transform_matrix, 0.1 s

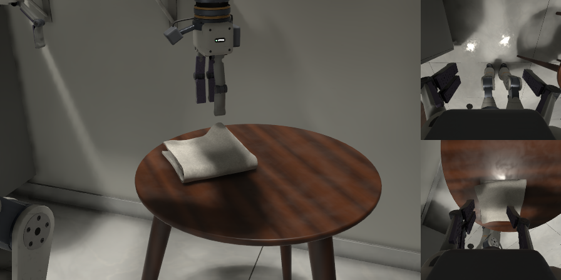R 312 -386 581, -1 0 -100, -80 -60 0, 66. L 329 66 653, 0 0 -100, 0 -100 0, 120. Camera -475 -666 874, 86 31 -41, 33 -94 -2
right matrix: 0.600 -0.800 -0.008 0.312 -0.800 -0.600 0.004 -0.386 -0.008 0.004 -1.000 0.581; gripper: 0.066
left matrix: 1.000 -0.001 0.001 0.329 -0.001 -1.000 0.000 0.066 0.001 0.000 -1.000 0.653; gripper: 0.120

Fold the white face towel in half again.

right matrix: 0.587 -0.810 -0.002 0.330 -0.810 -0.587 -0.002 -0.400 0.000 0.002 -1.000 0.552; gripper: 0.035
left matrix: 1.000 -0.001 0.000 0.329 -0.001 -1.000 0.000 0.066 0.000 0.000 -1.000 0.653
